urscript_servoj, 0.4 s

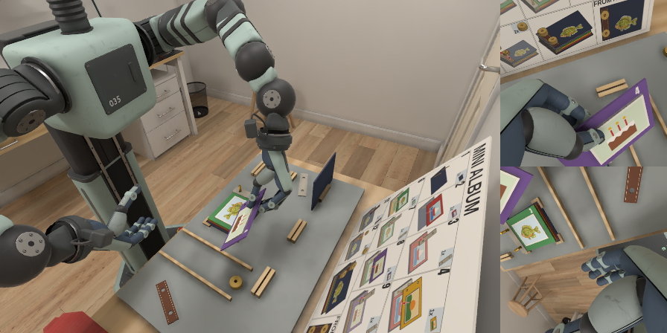R joints 140 86 39 115 57 -48 39, 360 -239 169, -6 100 0, 0 0 -100, 75, tips 13 -3 104, 17 85 105, 3 86 105, -11 86 102. L joints 108 -6 62 58 43 -33 8, 536 -138 135, -51 -51 -70, -82 4 57, 0, tips 14 -32 104, 16 -45 105, 4 -44 105, -10 -43 102. Torso joints 752. Base. Camera 709 -464 534, -37 68 -63, 91 42 -8
servoj([2.4426, 1.4959, 0.6735, 2.0140, 0.9947, -0.8416, 0.6751]) # right
rq_move(17) # right
set_thumb([0.013, -0.003, 0.104]) # right
set_index([0.017, 0.085, 0.105]) # right
set_middle([0.003, 0.086, 0.105]) # right
set_ring([-0.011, 0.086, 0.102]) # right
servoj([1.8862, -0.1099, 1.0791, 1.0137, 0.7435, -0.5831, 0.1346]) # left
rq_move(255) # left
set_thumb([0.014, -0.032, 0.104]) # left
set_index([0.016, -0.045, 0.105]) # left
set_middle([0.004, -0.044, 0.105]) # left
set_ring([-0.010, -0.043, 0.102]) # left
set_torso([0.752])
set_base([0.000, 0.000, 0.0000])

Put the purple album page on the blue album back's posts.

servoj([2.2670, 1.2293, 0.6813, 1.8699, 0.7143, -0.9379, 0.7438]) # right
rq_move(120) # right
set_thumb([0.013, 0.015, 0.105]) # right
set_index([0.017, 0.068, 0.105]) # right
set_middle([0.003, 0.068, 0.105]) # right
set_ring([-0.011, 0.069, 0.102]) # right
servoj([1.8424, -0.0775, 1.0500, 0.8806, 0.8463, -0.9840, 0.1977]) # left
rq_move(254) # left
set_thumb([0.014, -0.048, 0.097]) # left
set_index([0.016, -0.035, 0.101]) # left
set_middle([0.003, -0.040, 0.103]) # left
set_ring([-0.010, -0.041, 0.101]) # left
set_base([0.000, 0.000, 0.0002])
